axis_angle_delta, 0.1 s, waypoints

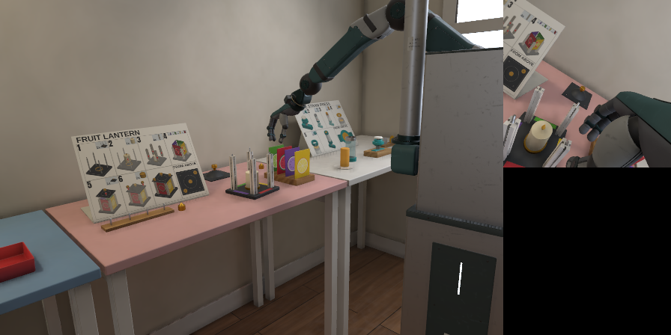R 6 683 205, -18 9 -98, 19 98 6, 35, tips 15 22 124, 22 72 126, 4 72 125. Base. Camera -1053 -205 437, 70 67 -24, 69 -73 -4

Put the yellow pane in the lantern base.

position: 0.6 -1.3 -0.1; rotation: 0.17 0.64 -0.74 8.7; gripper: 3.5; thumb: 0.0 -0.1 0.0; index: 0.0 0.1 0.0; middle: 0.0 0.0 0.0
base: 0.1 0.0 0.0
